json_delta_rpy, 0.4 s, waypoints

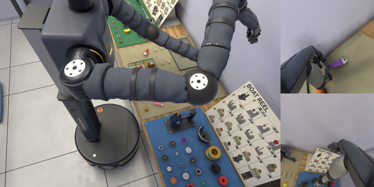R 593 -9 1283, 0 0 -100, 100 0 0, 96, tips 15 -12 123, 21 106 124, 4 106 125, -13 107 122, -28 104 102. L 700 178 785, 4 1 -100, -97 -24 -4, 0, tips 17 -36 106, 19 -53 109, 7 -43 67, -10 -41 59, -21 -40 54. Base. Camera 229 -564 1764, 2 53 -85, 100 0 3

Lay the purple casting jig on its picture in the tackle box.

{"right": {"position": {"x": -0.2, "y": 0.2, "z": -0.1}, "thumb": {"thumb_x": 0.0, "thumb_y": 0.1, "thumb_z": 0.0}}, "left": {"position": {"x": 0.2, "y": -0.3, "z": -24.5}, "thumb": {"thumb_x": 0.2, "thumb_y": -2.5, "thumb_z": -1.4}, "index": {"index_x": 1.0, "index_y": 4.2, "index_z": -2.1}, "middle": {"middle_x": 0.0, "middle_y": -0.1, "middle_z": -0.4}, "ring": {"ring_x": 0.0, "ring_y": 0.0, "ring_z": 1.0}, "little": {"little_x": 0.0, "little_y": 0.0, "little_z": 1.0}}, "base": {"forward": 0.0, "left": 0.1, "turn_left": 0.0}}
